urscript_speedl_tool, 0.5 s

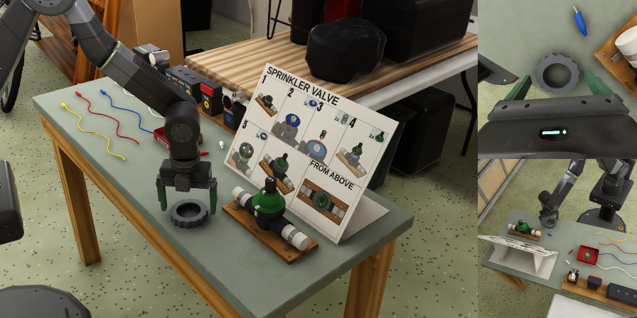R -119 738 919, 0 100 0, 99 0 -12, 108. Camera 770, 0 55 84, 100 0 0

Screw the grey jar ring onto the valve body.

speedl(in_tool([0.001, 0.001, 0.029, 0.01, 0.00, 0.09]), a=5)
rq_move(18)
